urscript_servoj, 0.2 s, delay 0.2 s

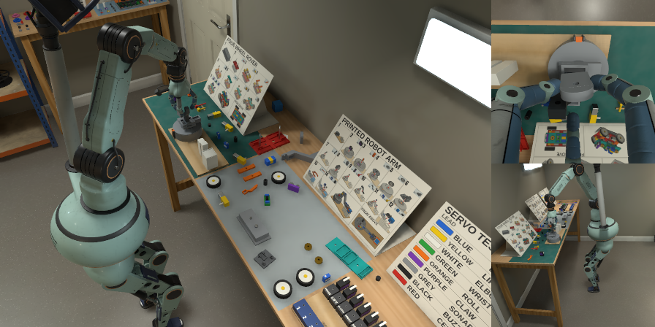R joints -38 19 105 -6 50 -19, 364 287 1000, 0 -1 -100, 49 87 -1, 48, tips 0 -23 146, 27 15 148, -36 21 147. Torso joints 278. Base. Camera -51 -1036 2008, 34 63 -70, 88 -48 -1
servoj([-0.6633, 0.3384, 1.8256, -0.1131, 0.8785, -0.3244])
rq_move(169)
set_thumb([0.000, -0.023, 0.146])
set_index([0.027, 0.015, 0.148])
set_middle([-0.036, 0.021, 0.147])
set_torso([0.278])
set_base([0.000, 0.000, 0.0000])

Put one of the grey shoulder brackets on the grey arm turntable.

servoj([-0.6463, 0.3887, 1.8386, -0.1087, 0.8051, -0.3380])
rq_move(196)
set_thumb([0.000, -0.017, 0.143])
set_index([0.020, 0.006, 0.145])
set_middle([-0.037, 0.020, 0.146])
